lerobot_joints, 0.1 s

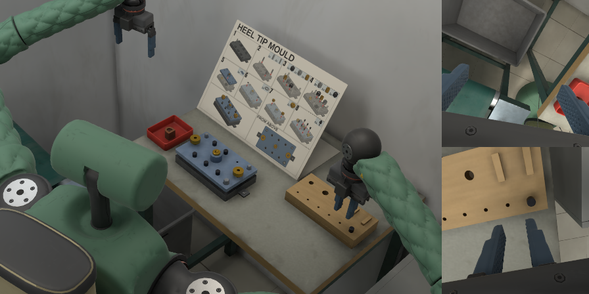R joints 94 71 -73 130 -76 104 -106, 553 -342 101, 0 1 -100, -24 -97 -1, 27. L joints 101 64 -78 102 100 -110 41, 719 438 183, 1 0 -100, 0 -100 0, 110. Torso joints 453. Camera -594 -631 1283, 65 37 -66, 54 -84 6
{"right_j1.pos": 94.1, "right_j2.pos": 71.2, "right_j3.pos": -73.4, "right_j4.pos": 129.6, "right_j5.pos": -75.7, "right_j6.pos": 104.3, "right_j7.pos": -105.7, "right_grip.pos": 24, "left_j1.pos": 101.2, "left_j2.pos": 64.0, "left_j3.pos": -77.5, "left_j4.pos": 102.3, "left_j5.pos": 99.6, "left_j6.pos": -110.3, "left_j7.pos": 40.6, "left_grip.pos": 100, "t1.pos": 453.0}

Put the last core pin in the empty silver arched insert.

{"right_j1.pos": 91.8, "right_j2.pos": 74.2, "right_j3.pos": -73.8, "right_j4.pos": 129.1, "right_j5.pos": -78.3, "right_j6.pos": 103.3, "right_j7.pos": -109.8, "right_grip.pos": 24, "left_j1.pos": 101.2, "left_j2.pos": 64.0, "left_j3.pos": -77.5, "left_j4.pos": 102.3, "left_j5.pos": 99.6, "left_j6.pos": -110.3, "left_j7.pos": 40.6, "left_grip.pos": 100, "t1.pos": 453.4}
